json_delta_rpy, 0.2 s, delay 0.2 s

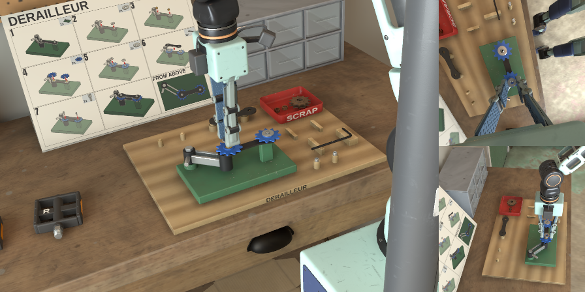R 437 117 1000, 0 0 -100, -100 0 0, 22. Base. Camera -425 452 1555, 79 -29 -53, -40 -91 -9

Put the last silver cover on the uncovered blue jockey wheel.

{"arm": {"position": {"x": 1.4, "y": 0.1, "z": -3.9}, "grip": 0.12}}
